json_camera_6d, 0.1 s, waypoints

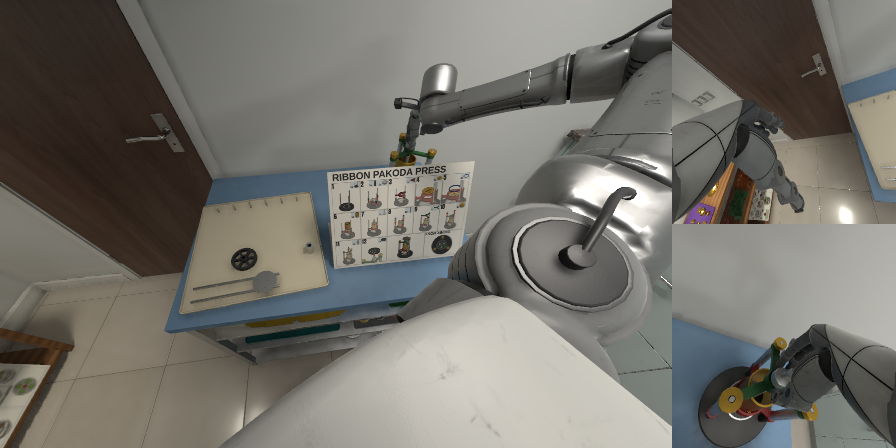R 253 -275 757, 2 65 76, 21 -75 63, 33, tips 14 26 134, 25 75 136, 7 75 135, -11 44 71. L -560 -24 247, 0 64 77, 57 63 -52, 104, tips 9 10 133, 25 -112 135, 7 -113 135, -11 -113 131. Base. Head -35 50. Camera 641, 0 -64 -77
{"right": {"position": [0.253, -0.275, 0.757], "rotation": [-0.977, -0.149, 0.150, 0.210, -0.746, 0.632], "gripper": 0.033, "thumb": [0.014, 0.026, 0.134], "index": [0.025, 0.075, 0.136], "middle": [0.007, 0.075, 0.135], "ring": [-0.011, 0.044, 0.071]}, "left": {"position": [-0.560, -0.024, 0.247], "rotation": [0.819, -0.443, 0.365, 0.574, 0.631, -0.522], "gripper": 0.104, "thumb": [0.009, 0.010, 0.133], "index": [0.025, -0.112, 0.135], "middle": [0.007, -0.113, 0.135], "ring": [-0.011, -0.113, 0.131]}, "base": [0.000, 0.000, 0.000], "head": [-0.611, 0.879]}

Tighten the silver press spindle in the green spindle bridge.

{"right": {"position": [0.255, -0.275, 0.758], "rotation": [-0.939, 0.267, -0.219, -0.345, -0.722, 0.600], "gripper": 0.022, "thumb": [0.016, 0.032, 0.134], "index": [0.025, 0.069, 0.136], "middle": [0.007, 0.070, 0.135], "ring": [-0.011, 0.044, 0.071]}, "left": {"position": [-0.560, -0.024, 0.247], "rotation": [0.819, -0.443, 0.365, 0.574, 0.631, -0.521], "gripper": 0.104, "thumb": [0.009, 0.010, 0.133], "index": [0.025, -0.112, 0.135], "middle": [0.007, -0.113, 0.135], "ring": [-0.011, -0.113, 0.131]}, "base": [0.000, 0.000, 0.000], "head": [-0.595, 0.874]}
